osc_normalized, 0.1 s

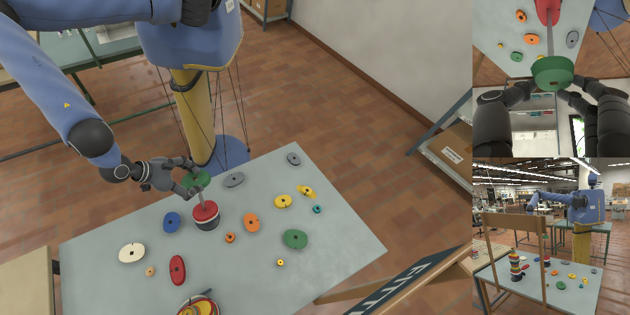R 227 -759 389, 51 45 -73, -59 80 8, 49, tips 0 -38 176, 15 47 179, -15 21 175. Base. Camera 476 -1096 1076, -16 55 -82, 96 27 -1

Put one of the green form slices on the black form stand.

[0.001, -0.006, -0.041, 0.008, 0.016, 0.000, 0.55, 0.000, 0.000, 0.000, 0.000, 0.000, 0.000, 0.000, 0.000, 0.000, 0.000, 0.000, 0.000]
